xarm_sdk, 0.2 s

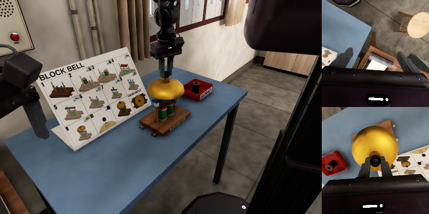R 380 -140 1048, 0 -1 -100, 65 76 0, 24. L 449 441 1158, 0 0 -100, 0 100 0, 110. Base. Camera 180 572 1382, 25 -79 -56, -96 -29 0
right.set_servo_cartesian([380.2, -140.1, 1048.3, -179.9, 0.4, 139.7])
right.set_gripper_position(183)
left.set_servo_cartesian([449.2, 441.2, 1157.9, -179.9, -0.1, -180.0])
left.set_gripper_position(850)
base.move(0.0, 0.0, 0.0)

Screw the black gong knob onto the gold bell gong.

right.set_servo_cartesian([379.9, -140.6, 1046.8, -180.0, 0.1, 139.7])
right.set_gripper_position(109)
left.set_servo_cartesian([450.2, 441.2, 1157.7, -179.9, -0.1, -180.0])
base.move(0.0, 0.1, 0.0)
